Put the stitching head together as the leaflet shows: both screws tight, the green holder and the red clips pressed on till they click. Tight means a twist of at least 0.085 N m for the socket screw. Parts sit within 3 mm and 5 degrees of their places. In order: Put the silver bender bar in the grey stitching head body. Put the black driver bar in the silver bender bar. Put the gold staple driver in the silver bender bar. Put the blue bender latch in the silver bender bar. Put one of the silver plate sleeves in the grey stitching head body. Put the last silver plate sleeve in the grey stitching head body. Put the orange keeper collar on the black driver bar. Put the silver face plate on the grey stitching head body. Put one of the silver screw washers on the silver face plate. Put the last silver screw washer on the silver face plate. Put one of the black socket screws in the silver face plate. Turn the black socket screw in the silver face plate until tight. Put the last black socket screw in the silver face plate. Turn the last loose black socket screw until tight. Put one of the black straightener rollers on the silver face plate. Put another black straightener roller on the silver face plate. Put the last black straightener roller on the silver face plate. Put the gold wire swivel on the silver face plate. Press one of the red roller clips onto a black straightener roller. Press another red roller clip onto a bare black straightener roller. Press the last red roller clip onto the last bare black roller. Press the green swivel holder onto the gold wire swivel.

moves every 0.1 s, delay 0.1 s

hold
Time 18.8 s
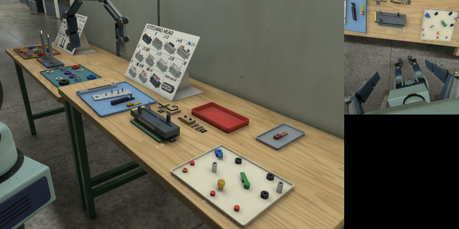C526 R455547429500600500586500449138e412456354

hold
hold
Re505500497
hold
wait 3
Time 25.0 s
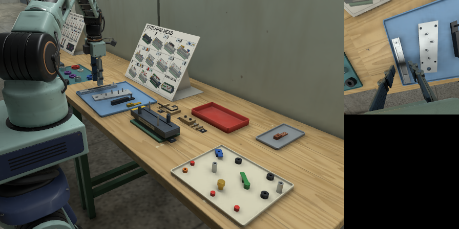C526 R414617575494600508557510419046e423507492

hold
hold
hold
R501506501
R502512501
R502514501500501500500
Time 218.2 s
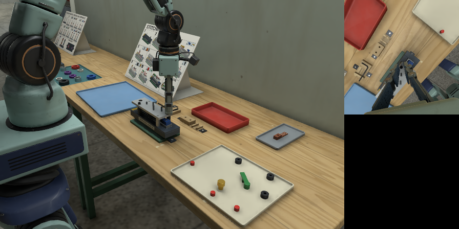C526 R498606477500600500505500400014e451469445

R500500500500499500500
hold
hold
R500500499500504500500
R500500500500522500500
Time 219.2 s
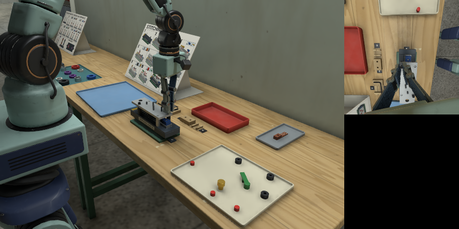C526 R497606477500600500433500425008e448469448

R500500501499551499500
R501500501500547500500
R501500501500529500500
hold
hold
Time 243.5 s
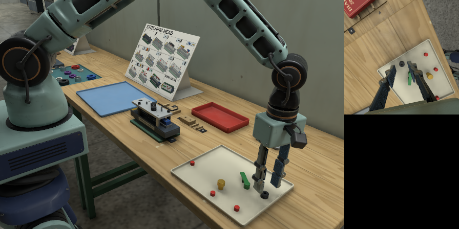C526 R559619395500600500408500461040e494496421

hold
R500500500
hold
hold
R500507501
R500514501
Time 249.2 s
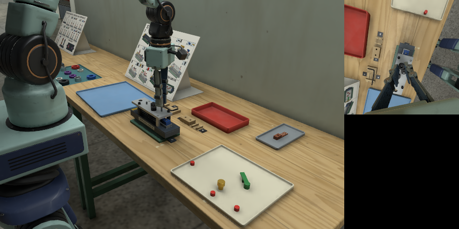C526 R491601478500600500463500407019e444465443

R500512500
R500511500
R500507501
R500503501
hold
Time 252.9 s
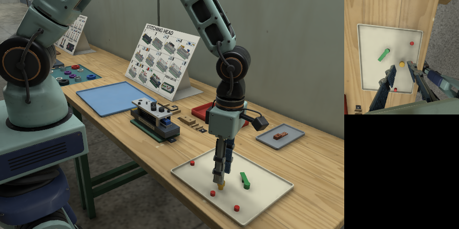C526 R533617403500600500451500413040e479478420

hold
hold
R499507499
R499513499
R499513499
R499509500
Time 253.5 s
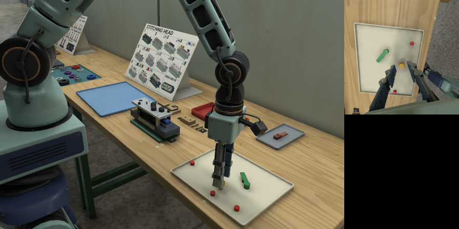C526 R532621403500600500451500413040e482481419

hold
R500502500
hold
R500500500500501500476
hold
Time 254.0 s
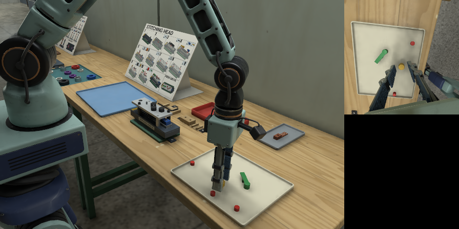C526 R532622403500600500451500413040e482481419

hold
hold
hold
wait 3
R500490500
R500479500500499500500
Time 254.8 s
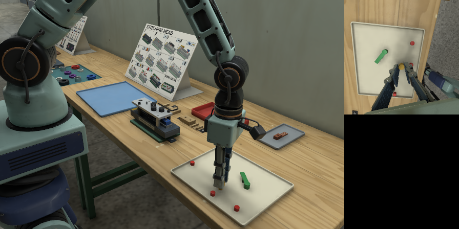C526 R532622403500600500451500413019e482481419

R497467505500496500500
R493461513500493501500
R486461523500491501500
R479467533500489501500
R475476540500487501500
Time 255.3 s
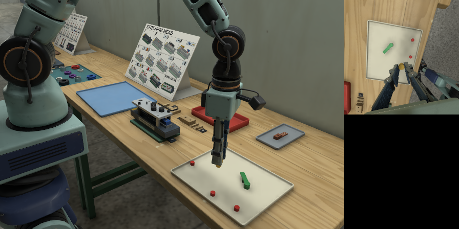C526 R528603410501600500461500408019e465469422

R474483543500486500500
R473490544500485501500
R472494545500484501500
R472496546500484501500
R472497546501483500500
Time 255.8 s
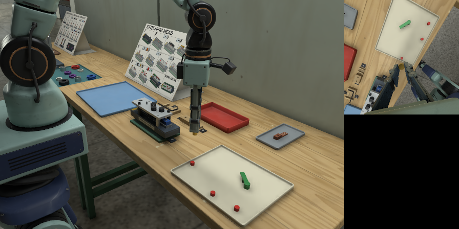C526 R514596432500600499485499401019e453463425

R472498545501482500500
R472499545501482501500
R472500545500483501500
R471501545500483501500
R471500546501483501500
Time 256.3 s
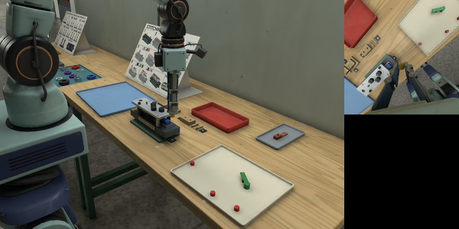C526 R499595457500600499519499402019e445461429

R472500547501484500500
R472501546501485500500
R471501546501486501500
R473501545501487501500
R474501543500488500500
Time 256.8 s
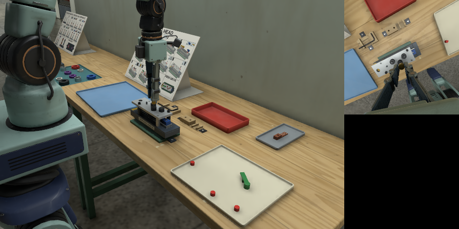C526 R483596483500600500547500412019e442463437

R477501538500491500500
R482502531501493500500
R489507520501495500500
R494512510
R497512504501499501500
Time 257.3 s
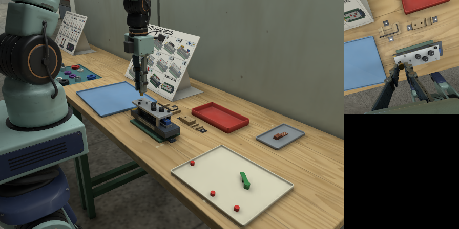C526 R472598501501600499561499421019e441466446

R499510500
R500506499
hold
hold
hold
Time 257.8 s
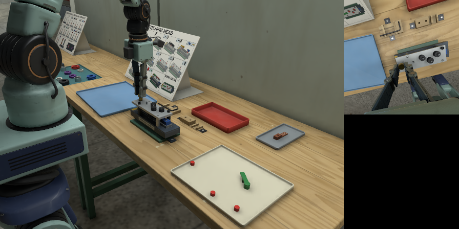C526 R471602502500600500562500421019e443468449

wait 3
R499501499
R499502498
R499503499
R499503500
R499505500
R500507499
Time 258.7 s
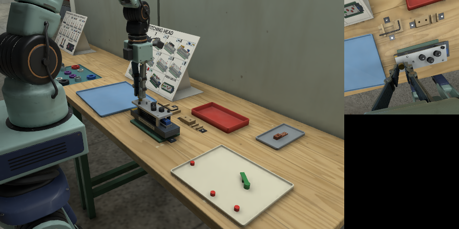C526 R471603502500600500562500421019e443468450

R500507499
R500506500
hold
hold
R499501500500500500515
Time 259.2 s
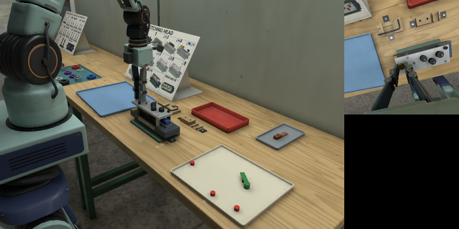C526 R471606502500600500562500421019e444469451

R499501500500500500509
hold
hold
hold
hold
R500492500
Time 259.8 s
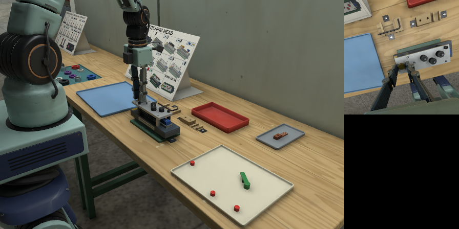C526 R471606502500600500562500421028e444469451

R502484498500500500505
R509484485500501500500
R517488471500502500500
R524493460500503500500
R527498456500504500500
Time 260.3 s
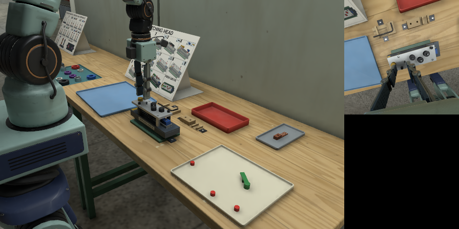C526 R476600493500600500560500420033e443466444

R528501455500505500500
R527500454499506500500
R526498453499506500500
R527498453499506500500
R527500454499506500500
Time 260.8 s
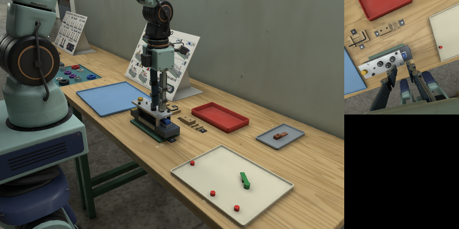C526 R493599465499600500550501414033e446462431

R528500456499506499500
R528500455499507499500
R528500453500507500500
R527501453500507500500
R527502453499507499500
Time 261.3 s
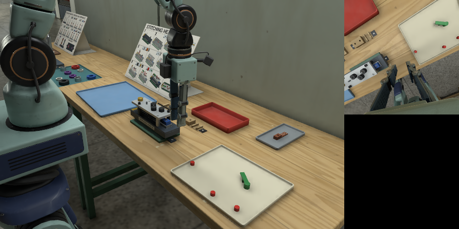C526 R507599442500600501540501408033e450462425

R526501453499507499500
R527500454499507500500
R527501453499506500500
R528503453499506500500
R527504453500506499500
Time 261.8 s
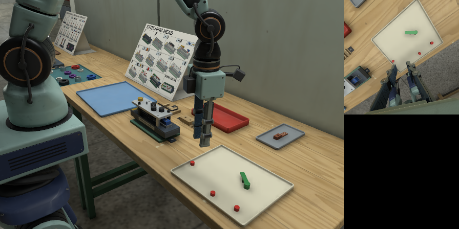C526 R521600416499600500528500404033e459465419

R527506455500506499500
R527511455499506499500
R527517456499505500500
R522525463499504500500
R516530471500504499500
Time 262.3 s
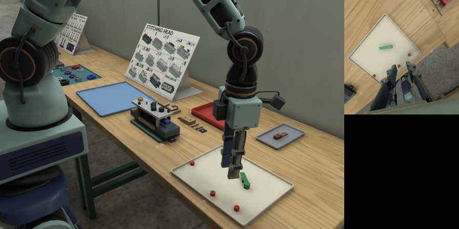C526 R537608389499600500517500402033e477476409

R510529483
R505526492499502499500
R501518499
R499510500
R499505500
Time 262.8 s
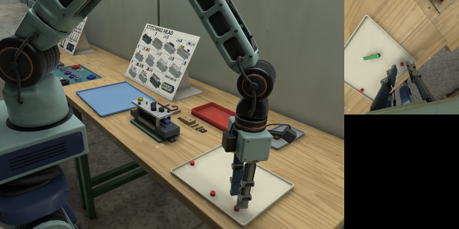C526 R540620384499600500514500401033e485483405

hold
hold
hold
hold
R500507500
R500514500
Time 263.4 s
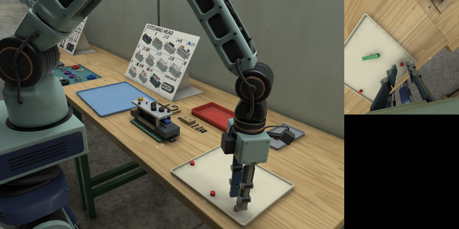C526 R540621384500600500514500401033e485484405

R500513500
R499508500
R499504500
hold
hold
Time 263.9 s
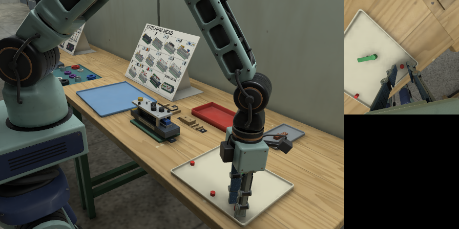C526 R539626384500600500514500401033e488487405

R500500500500500500474
hold
hold
hold
hold
hold
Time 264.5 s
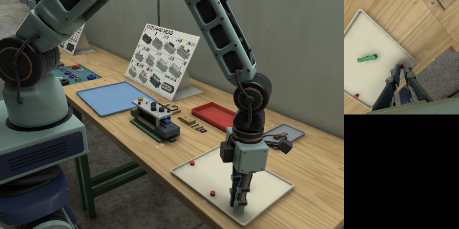C526 R539626384500600500514500401012e488487405

hold
R500500500500500500495
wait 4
R500490500
R500479500e490488506
R498467505500497500500e483481509
R495460512500494500500e476476510
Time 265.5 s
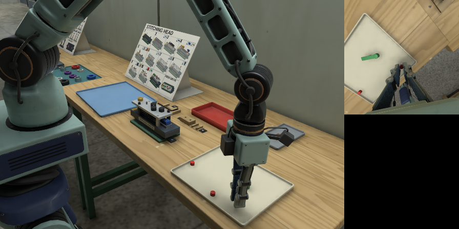C526 R539620384500600500515500401011e486484406

R489460522500492500500
R483466532500491501500
R479474540500489501500
R478481543500488501500
R477486544500487501500
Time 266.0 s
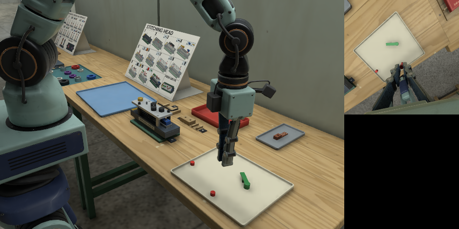C526 R530600403501600499534499406011e467469414

R476490544500487501500
R475494546501486501500
R475497547501485501500
R475499547501485501500
R476500546500485500500
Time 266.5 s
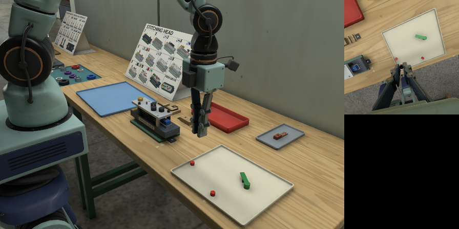C526 R518597426500600500556500417011e457464419

R475500546500485500500
R474500547501485501500
R475501547501486501500
R476502546500486500500
R476501546500486500500
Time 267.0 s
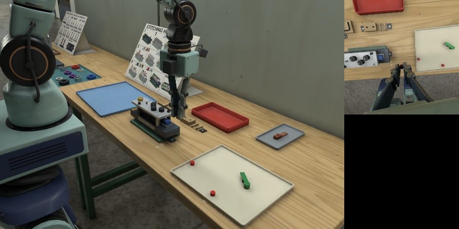C526 R504597452500600499577499436011e450462426

R475500546501487501500
R475500546501488501500
R475500546501489500500
R478500543501491500500
R481500538501493500500
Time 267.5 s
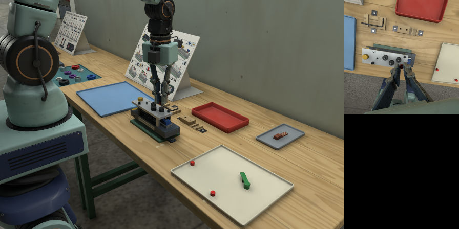C526 R490597478501600499590499456011e447463434

R485503529501495501500
R489506520500496501500
R495508511
R498508503
R500504500
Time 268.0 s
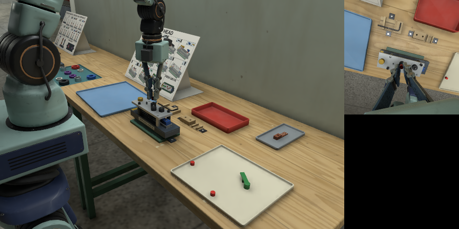C526 R484600490500600499593500463011e448466441

hold
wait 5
R500501499
R500502499
R500503499
R500503500
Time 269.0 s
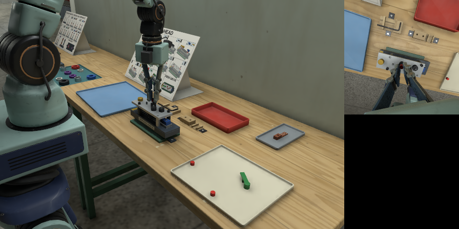C526 R484601489500600500593500463011e449466441

R500504500
R500505500
R500505500
R500505500
hold
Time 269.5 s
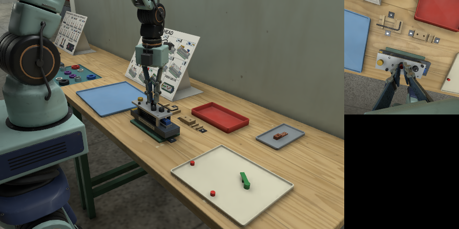C526 R484603489500600500593500462011e450467442

R500505500500499500500
hold
R500505500500500500500
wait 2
R500503499
R500501499500500500514
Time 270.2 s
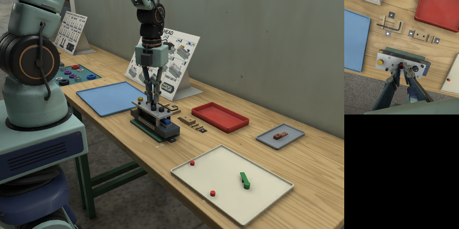C526 R484603489500600500593500463011e450467442

R500501499500500500509
hold
hold
hold
hold
R500492500500500500512
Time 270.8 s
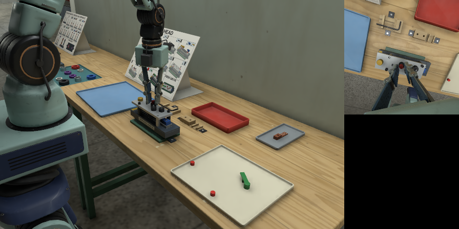C526 R484603489500600500593500463021e450467442

R502486496500501500500
R508488480500503500500
R515494464500505500500
R520498456500506500500
R522499454500507500500
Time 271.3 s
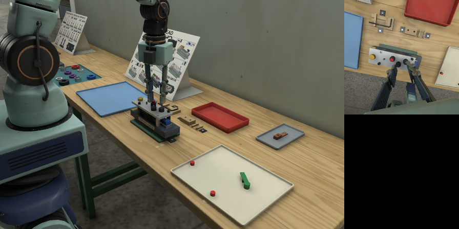C526 R490598475500600500590500457032e447463433

R524500452499509500500
R524501451499510500500
R524500451499510500500
R523500451500510500500
R523500451500511500500
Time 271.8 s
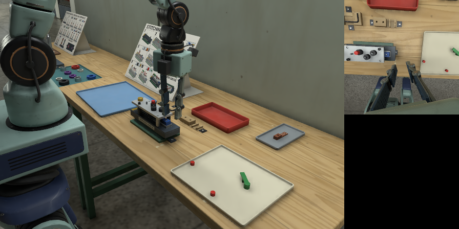C526 R503598448500600501581500441033e450462424

R523501451499512500500
R522501451499511500500
R521502451499511500500
R522505451499511499500
R523509453499511499500
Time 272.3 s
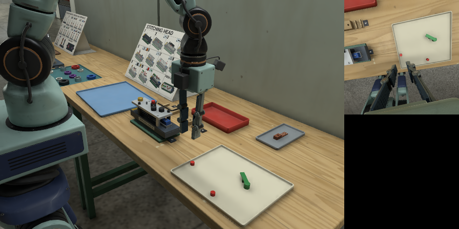C526 R515600421500600500566500425032e457464417

R522513455499510500500
R520517457499509500500
R517524463500507499500
R515530470500506499500
R510529482499505499500
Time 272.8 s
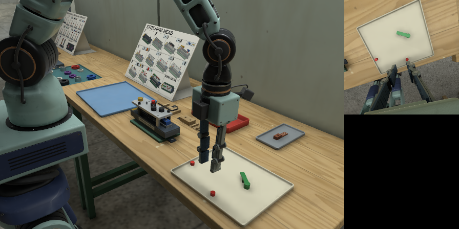C526 R525609401500600501554501416032e468470412

R504525492499503499500
R500517498
R500511500500501500500
R500505501
hold
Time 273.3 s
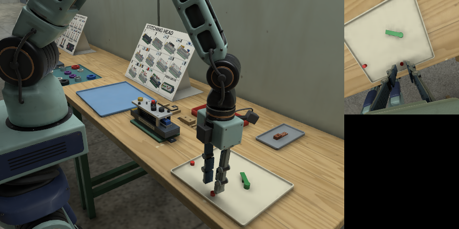C526 R527620397500600500551500414032e478477409

hold
R500500500
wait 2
R500507499
R500514498
R500514499
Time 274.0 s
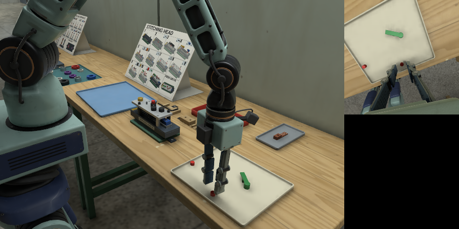C526 R527622397500600500551500414033e480479408

R500509500
R499504500
hold
hold
R501500500500500500474
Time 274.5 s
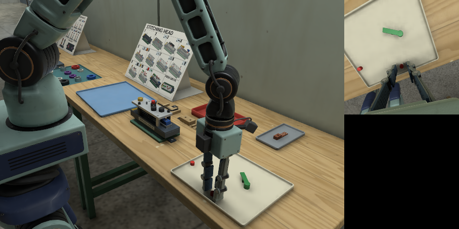C526 R527625397500600500551500414033e482480408

hold
hold
hold
hold
hold
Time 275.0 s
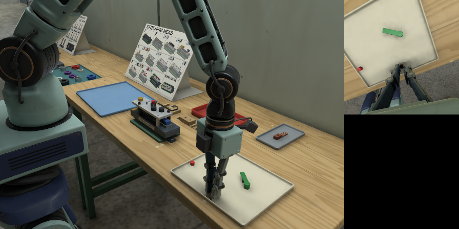C526 R527625397500600500551500414012e482480408

hold
hold
R500491500
R499480500
R496468504500498500500
R494460510500495500500
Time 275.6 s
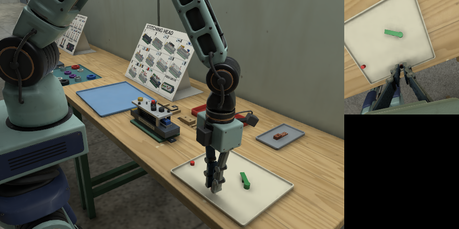C526 R527619397500600500551500414011e479478408

R490459521500493500500
R485464531500492501500
R481474539500491501500
R479482544500491501500
R478487546500490501500
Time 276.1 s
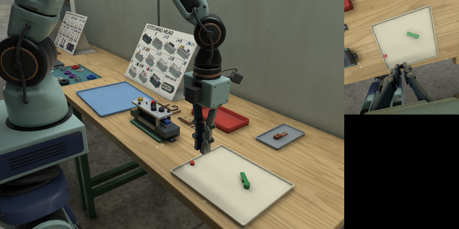C526 R519600413501600500563500422011e461465414

R478491547500489500500
R478494547500489500500
R477497547501489501500
R476499548501488501500
R476499547501489501500
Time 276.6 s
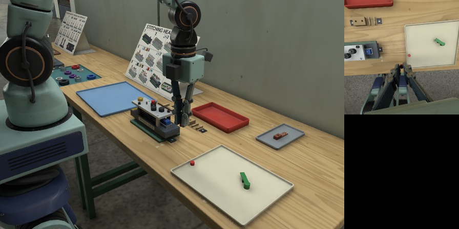C526 R505597441500600499579499439011e449461422

R476499548501489500500
R477500547501489500500
R478500546500490500500
R479501545500491501500
R480501543501493501500
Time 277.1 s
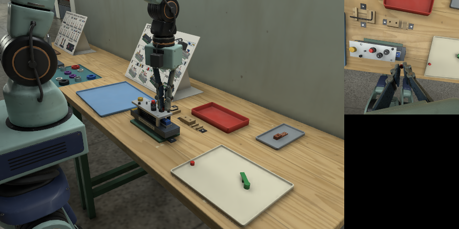C526 R493596465501600499589499454011e446461427

R481502539501494501500
R484504530501496500500
R488507521501497500500
R494508511
R499508503
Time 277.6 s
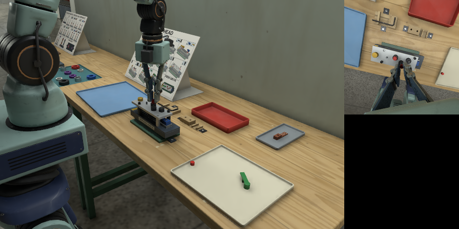C526 R485599482500600500593500463011e447463435

R500505499
hold
hold
hold
hold
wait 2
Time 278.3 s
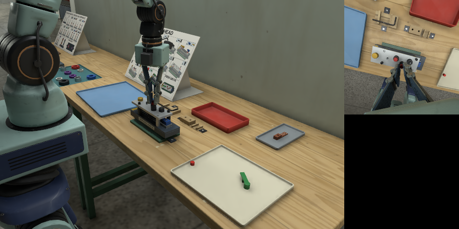C526 R485600482500600500593500463011e448464436

R501501500
R501502499
R501503499
R500503499
R500504500
R500505500
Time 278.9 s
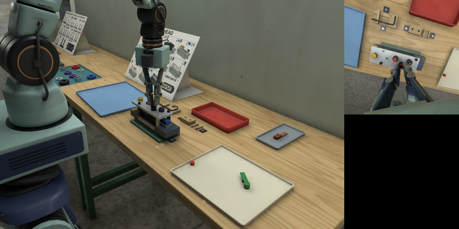C526 R485602482500600500593500463011e449464437

R500505500
R500505500
hold
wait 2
R500503500
R501502500500500500514
